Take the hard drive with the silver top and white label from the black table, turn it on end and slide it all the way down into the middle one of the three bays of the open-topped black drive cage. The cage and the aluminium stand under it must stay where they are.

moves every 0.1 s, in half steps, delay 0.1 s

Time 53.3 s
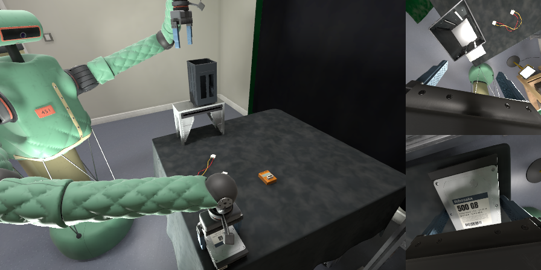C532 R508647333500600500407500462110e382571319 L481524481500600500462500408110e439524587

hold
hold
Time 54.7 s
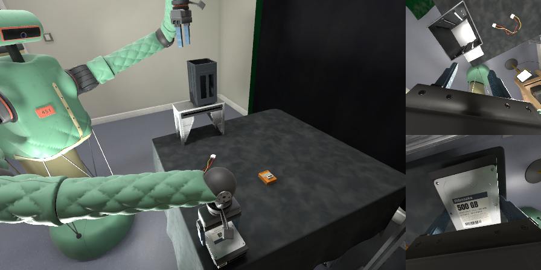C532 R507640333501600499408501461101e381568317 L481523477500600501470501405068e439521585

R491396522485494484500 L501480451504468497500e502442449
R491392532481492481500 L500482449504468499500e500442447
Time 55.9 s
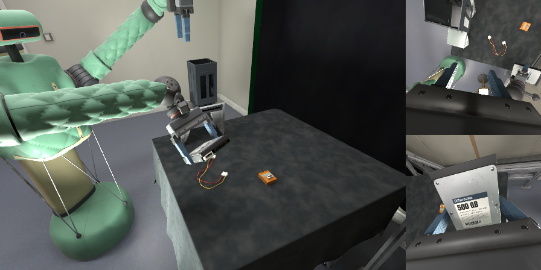C532 R499583366552575460426517435101e370530312 L483514444497599510542511410068e434486554

R475424579474488474500 L498488446504468497500e509486424
R473428579476488475500 L498488448504468497500e507490426
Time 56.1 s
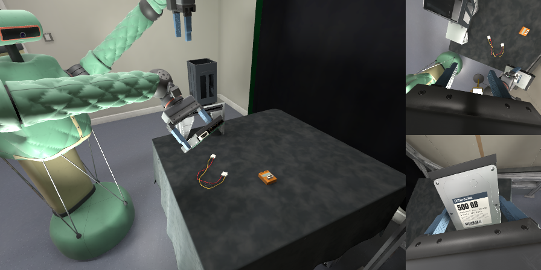C532 R497576374560566455430517430101e370525314 L484513439496599511553512416068e434483547

R474426585474486474500 L500490445504466499500e506492422
R474430585474486476500 L498492448504468499500
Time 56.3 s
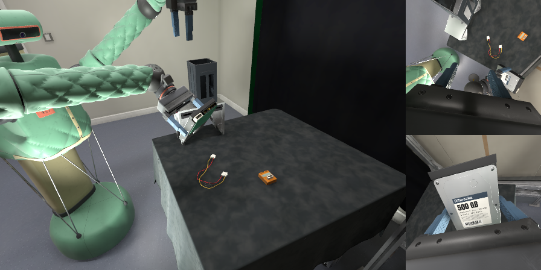C532 R494568383568556453435516426101e370519317 L484512433495599512563513424068e433481541

R473430589474488476500 L500496445504468497500
R471430589476488475500 L498500448504466497500
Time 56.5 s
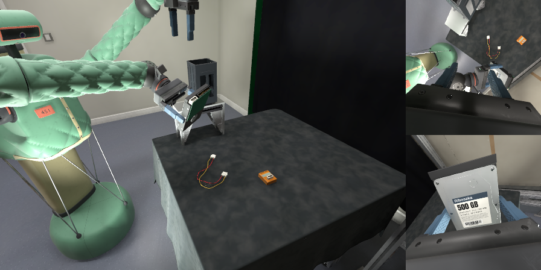C532 R492561392575544452441514421101e372514321 L484512427493599513572514432068e433479535

R471432589478488477500 L497510452504468499500
R471434589479490479500 L496520462504472499500
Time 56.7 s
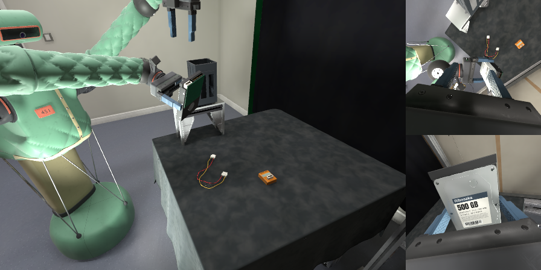C532 R489554402581533452445512417101e374509326 L484512422492599514580515442068e433478528

R474442581481492483500 L495530481502478500500e509510468
R476454568486494486500 L493536497500486498500
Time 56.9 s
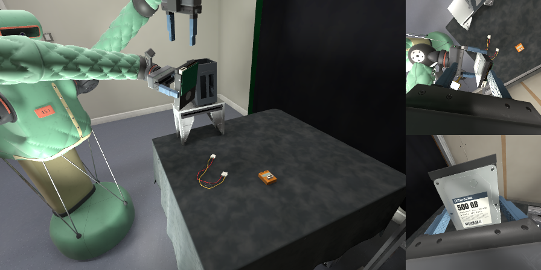C532 R486548411585524452449510414101e375504331 L484515418491598515585515450068e433479524

R481464549490494489500 L491542505
R488478528495496493500 L493546507
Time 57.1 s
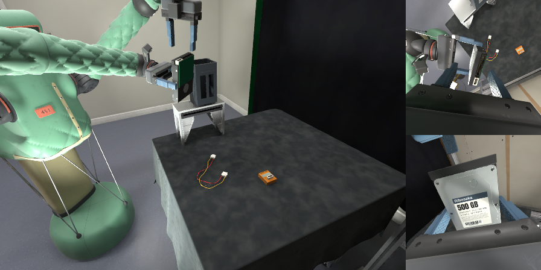C532 R484544418587518453451508413101e377500337 L484519418491599514588515454068e433478524

R493488509 L493546505
L492544503
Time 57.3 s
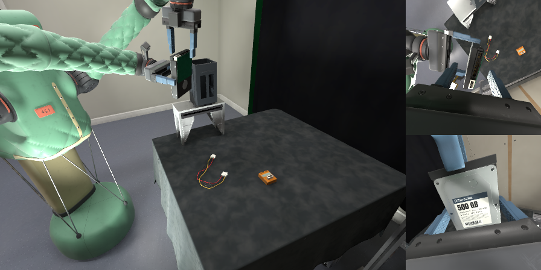C532 R483542421588515454453508412101e377499338 L483525419491599514588515454068e435480526

L492538503e515520494
L492526503
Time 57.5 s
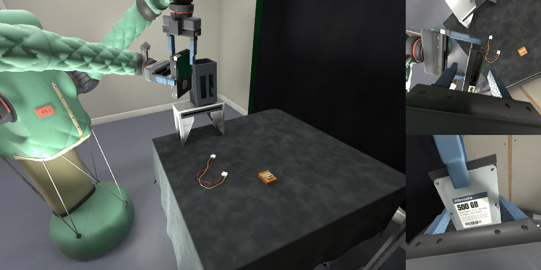C532 R483542420588515454453508412101e377499339 L483530419491599514588515454068e436482528

R496494501 L494508503
hold
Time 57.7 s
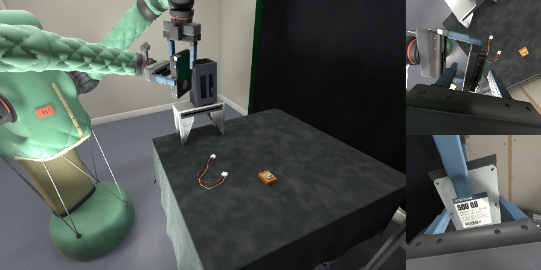C532 R483542420588515454453508412101e377499338 L483532420491599514588515454068e436482529

hold
hold
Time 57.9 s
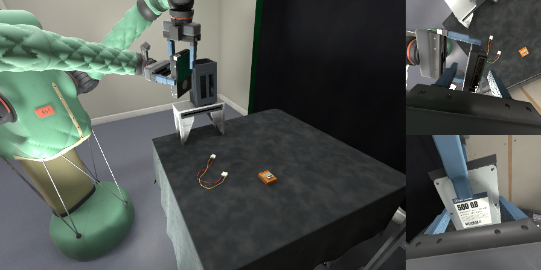C532 R483542421588515454453508412101e377499339 L483532420491599514588515454068e436483529

hold
hold
R496494499498500498500 L493496497
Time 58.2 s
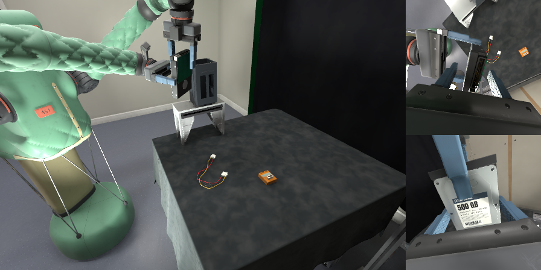C532 R483542420588515454453508412101e377499339 L483532420491599514588515454068e436483529

L493494497
L493494497
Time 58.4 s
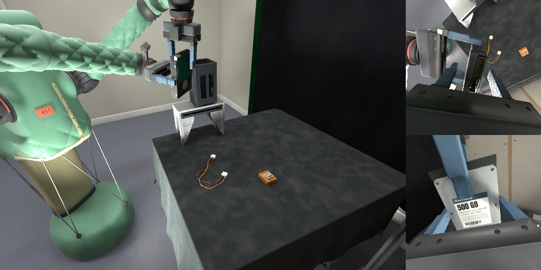C532 R483542420588515454453508412101e377499339 L482532420491599514588515454068e436483529

hold
hold
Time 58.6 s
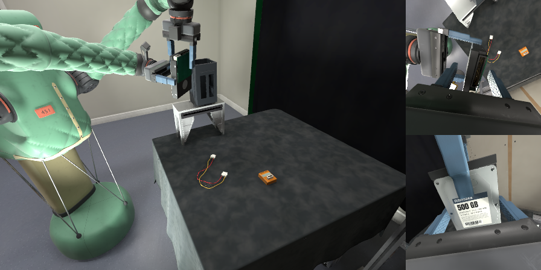C532 R483542420588515454453507412101e377499339 L482532420491599514588515454068e436482529

hold
L496498501500500500460
L496496501500500500460
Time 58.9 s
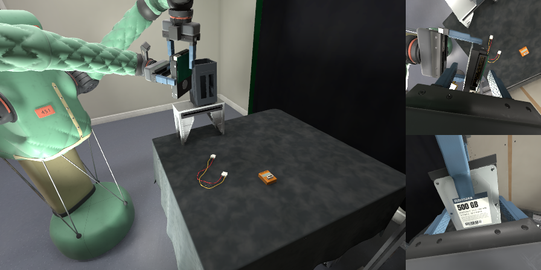C532 R483542420588515454453507412101e377499339 L482532420491599514588515454068e436482529

L498496498500500500460
L498496498502500500460
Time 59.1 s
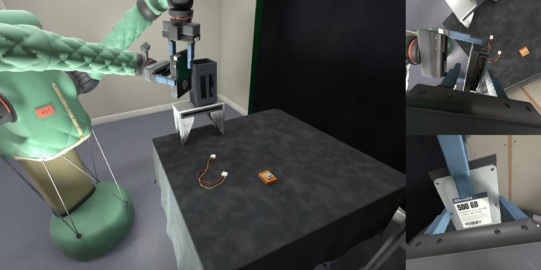C532 R483542420588515454453507412101e377499339 L482532420491599514588515454045e436482529

L496498499502500500466
hold
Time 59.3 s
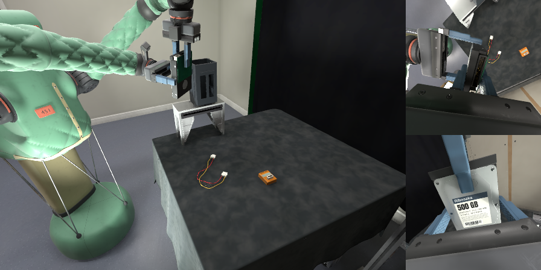C532 R483542420588515454453507412102e377499339 L482532420491598515587515454026e436482528

R496494499
hold
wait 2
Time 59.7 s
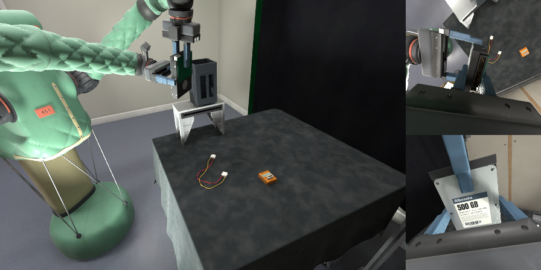C532 R483542420588515454453507412101e377499339 L482532420491598515588515454026e436482528

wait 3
L498498500
hold
hold
L496498501
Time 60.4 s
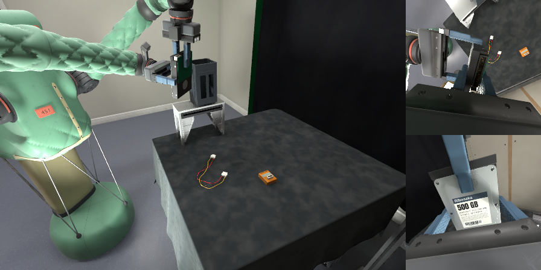C532 R483542420588515454453507412101e377499339 L482532420490598514588515454026e436483528

R496496499502502500514
hold
hold
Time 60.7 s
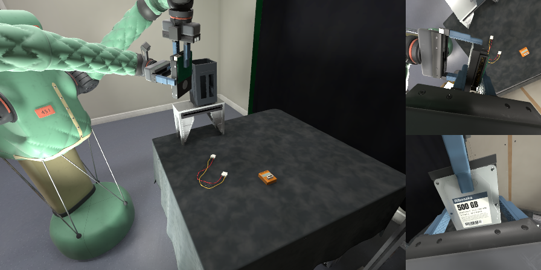C532 R483542420588515454453507412101e378499339 L482532420490598515587515454026e436483528

hold
R494498501
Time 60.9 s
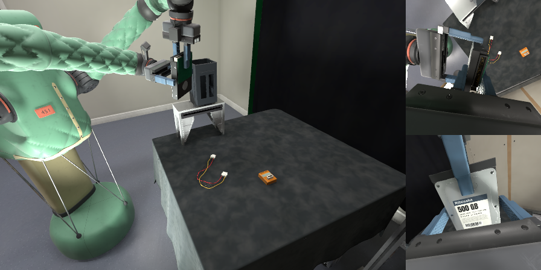C532 R483542420587515454452508412110e377499339 L482533420491598515588515454026e436483529

R481494507
R466492515
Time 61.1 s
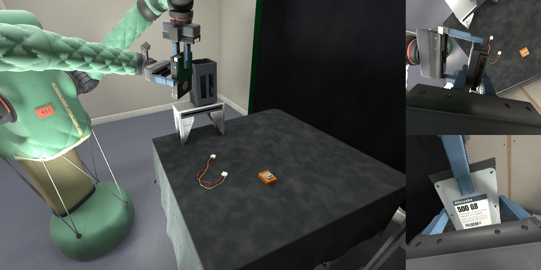C532 R483542420587515454452508413110e378499339 L482533420491599514588515454026e436483529

R449488526
R436486532 L496490503
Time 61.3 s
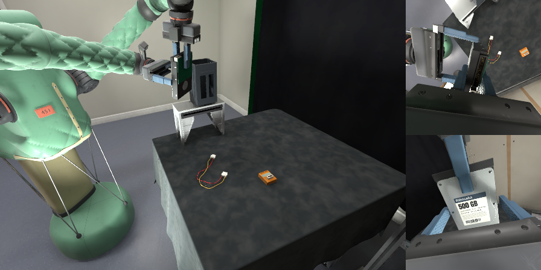C532 R480542422587515454452508412110e377498339 L482533420491599514588515454026e436483529

R430486535e496480515 L500484516498504500500
R436486532e486454526 L505478532498510498500
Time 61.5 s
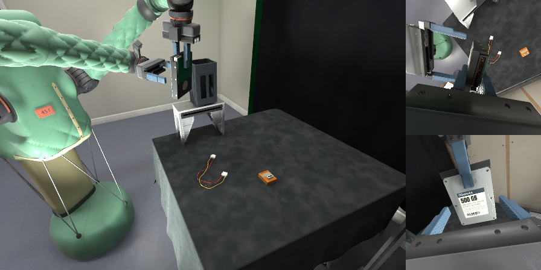C532 R473540425587515454452508412110e377496340 L482532420491599514588515454026e436483529

R449488526e488460526 L512468553496516499500
R466490517 L515460571496522499500
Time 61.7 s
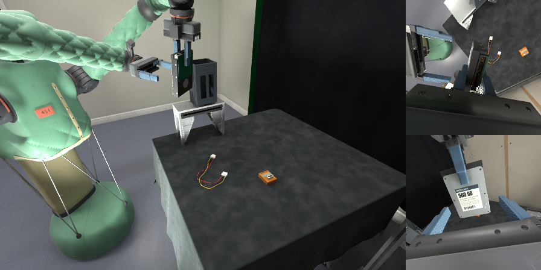C532 R467539429587515454452508412110e375490344 L483531423492599514586514451026e436483532

R483496507500500500500 L519452584496524499500e499512561
R494496499 L521452586496526499500e495512563
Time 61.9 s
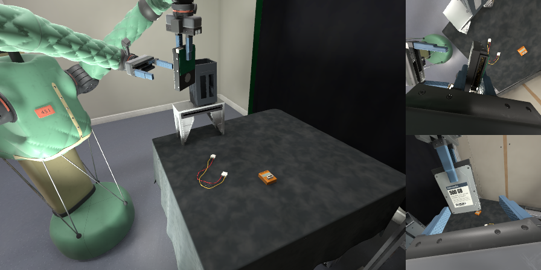C532 R463539431587515454452508412110e374487346 L485527431493599512582513444026e435483540

L519452588494528499500e496516565
L518454592494528499500e494520568
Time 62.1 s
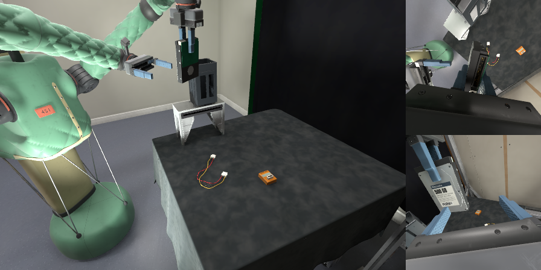C532 R462539431587515454453508412110e373487345 L487523441495599511576511436026e434484548

L518454592493526497500e493522564
L520456594493526497500e495524561
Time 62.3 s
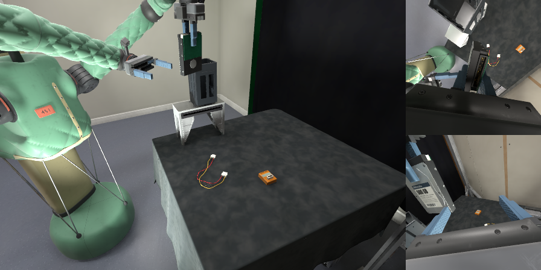C532 R462539431587515454452508412110e373487345 L490519451497600509569509428026e433485556

L520460594494528499500e495526559
L520464594496528499500e494526555
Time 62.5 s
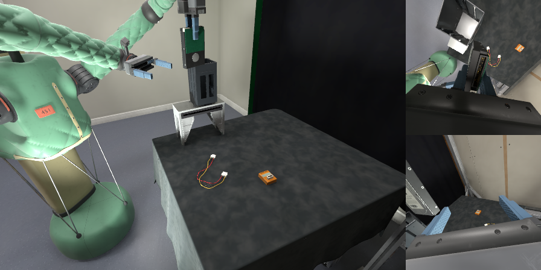C532 R462538431587515454453508412110e373487345 L492515461499600506561506421026e431487565

L520472592495526497500e494530554
L516480580496522499500e495530547
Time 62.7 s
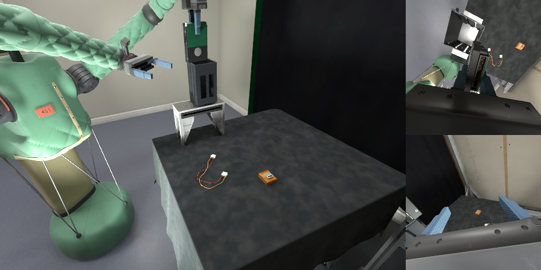C532 R462539431587515454452508412110e373487345 L495511472500600504552504415026e429490572

L512494563496518499500e499530536
L507504544498514498500e504528526
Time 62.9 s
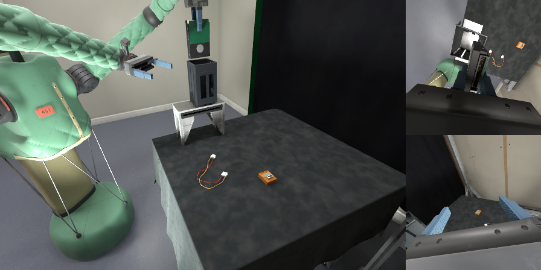C532 R462539431587515454452508412110e373487345 L497510481501600502545502411026e428493579

L501510520498508500500e508520511
L499508506500504500500e508512501
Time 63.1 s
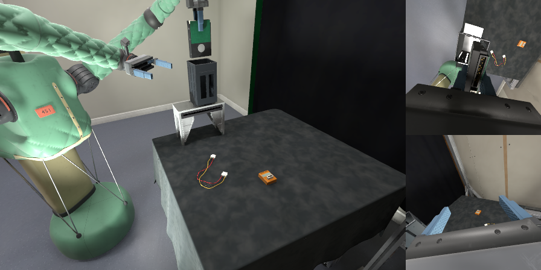C532 R462539431587515454452508412110e373487345 L498511486502600501540500408026e427496583

L498502498500502500500e509508495
L496494499e507506493
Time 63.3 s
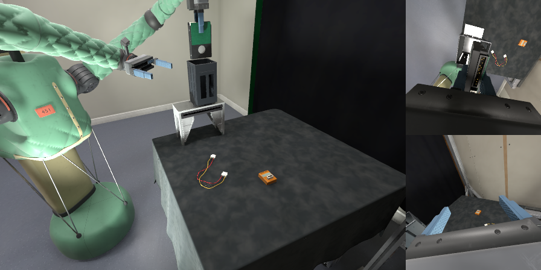C532 R462538431587515454452508412110e373487345 L499513487501600501539500408026e427496584

Le507504491
hold
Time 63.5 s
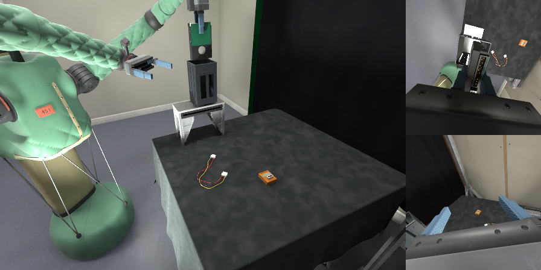C532 R462539431587515454452508412110e373487345 L499513487501600501538500408026e427497584

hold
hold
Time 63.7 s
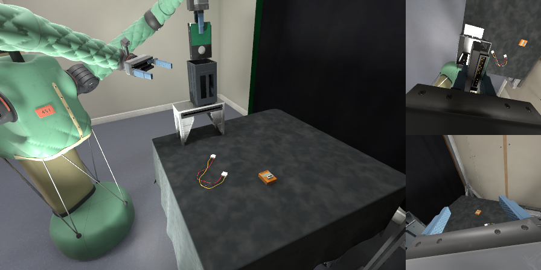C532 R462538431587515454452508412110e373487345 L498513487501600500538500408026e427497584

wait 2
L495492497
hold
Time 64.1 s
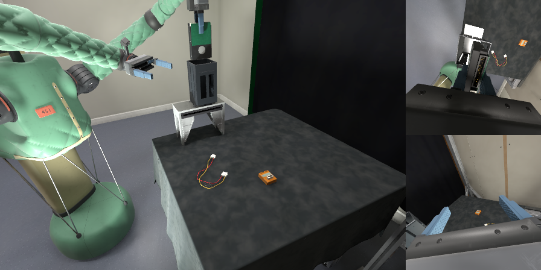C532 R462539431587515454452508412110e373487345 L499513487501600500538500408026e427497584

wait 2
L498496498
L500500498
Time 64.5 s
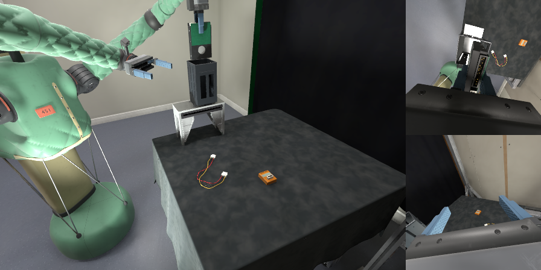C532 R462538431587515454452508412110e373487345 L498513487501600501538500408026e427497584

L500502500
L498502500
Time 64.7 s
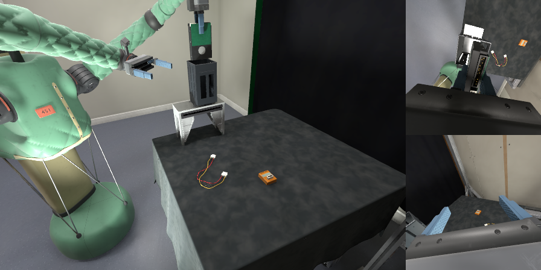C532 R462538431587515454452508412110e373487345 L499513487501600501538500408026e427497584

L498502498
L498502498
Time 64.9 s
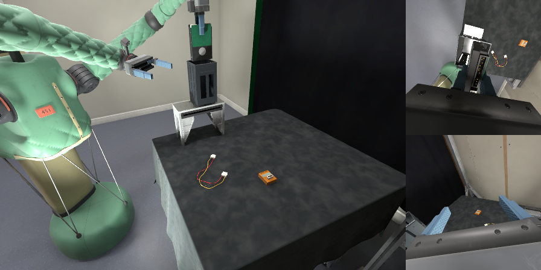C532 R462539431587515454452508412110e373487345 L499514487501600501538500408026e427498584

L496502499
L496504499
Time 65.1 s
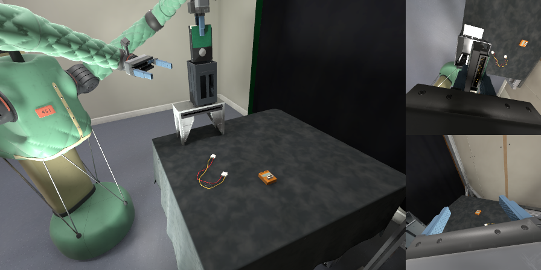C532 R462538431587515454452508412110e373487345 L499515487501600501538500408026e428498585

L496504499
L496504499
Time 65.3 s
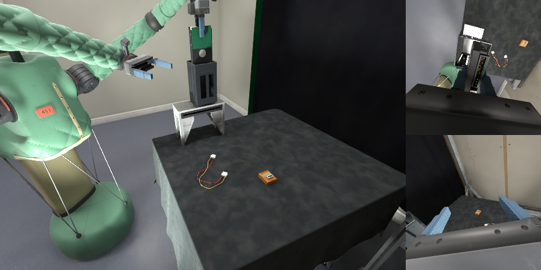C532 R462538431587515454452508412110e373487345 L499517487501600500538500408026e428499585

L496502499
L496502499
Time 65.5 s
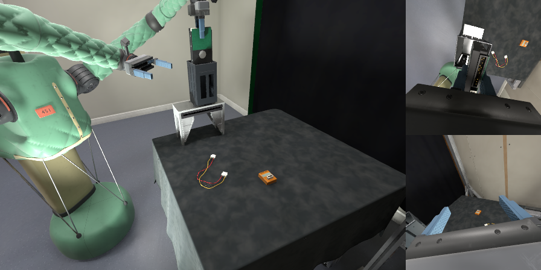C532 R462538431587515454452508412110e373487345 L499518487501600500538500408026e428499585

L496504499
L498504498
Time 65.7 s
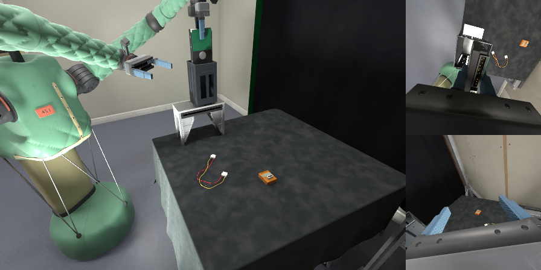C532 R462538431587515454452508412110e373487345 L499519487501600500538500408026e428500586

L498504498
L496502499
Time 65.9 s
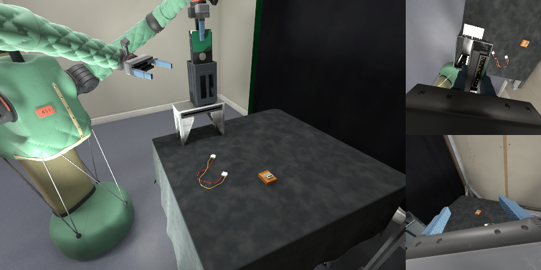C532 R462538431587515454452508412110e373487345 L499520487501600500538500408026e428500586

L496502499e505502493
L496502499e505502493
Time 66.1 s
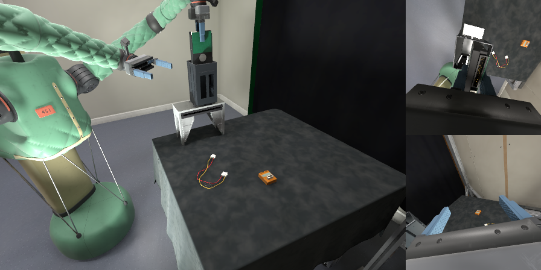C532 R462539431587515454452508412110e373487345 L499521487501600501538500408026e428501586

L496500499e509504493
Le509506493
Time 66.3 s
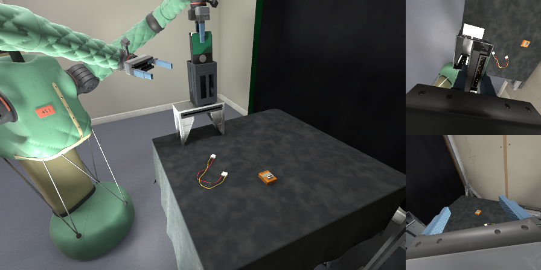C532 R462539431587515454452508412110e373487345 L499522487501600500538500408026e428500587

hold
hold
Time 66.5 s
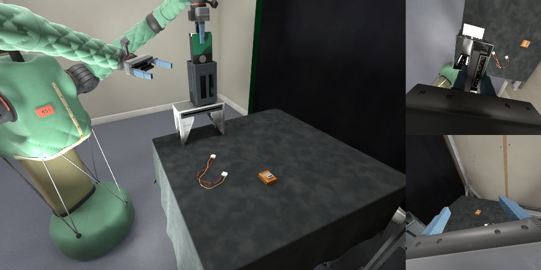C532 R462538431587515454452508412110e373487345 L499522487501600500538500408026e428501587

hold
hold
L496512499
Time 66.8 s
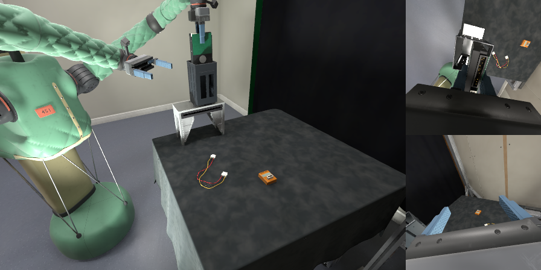C532 R462539431587515454452508412110e373487345 L499523487501600500538500408026e428501587

L498532498
L498548500
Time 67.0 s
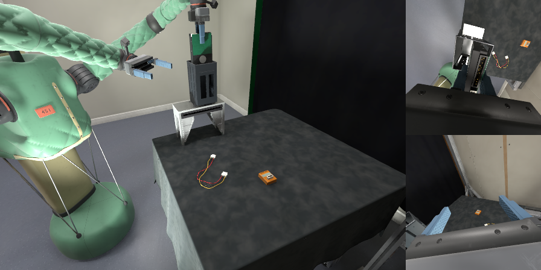C532 R462538431587515454452508412110e373487345 L499524487501600500538500408026e428501587

L498550500e511522504
L496552499e509520503
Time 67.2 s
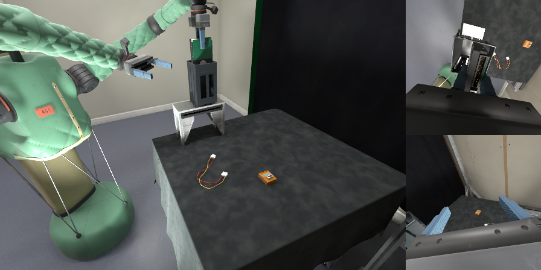C532 R462538431587515454452508412110e373487345 L499530487501600501538500408026e429504588

L496550499e510524502
L496552499e512526502
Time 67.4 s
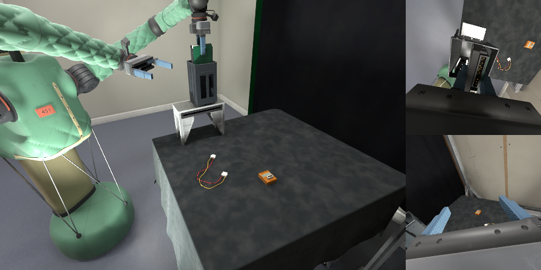C532 R462539431587515454452508412110e373487345 L499536487501600500538500408026e429506590

L496546499e512524502
L496536499e512518498
